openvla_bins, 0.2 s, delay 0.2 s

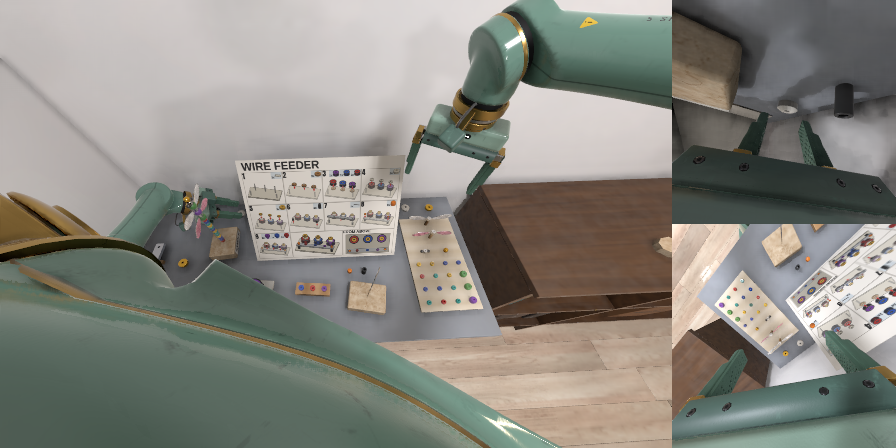R 203 -93 437, 0 54 84, -89 -38 24, 110. L -335 -49 753, 70 8 71, -41 -77 49, 44. Base. Head 27 57. Camera 641, 0 -54 -84

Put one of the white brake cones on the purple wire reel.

128 128 128 128 128 128 255 128 131 132 128 128 128 102 128 128 128 128 128
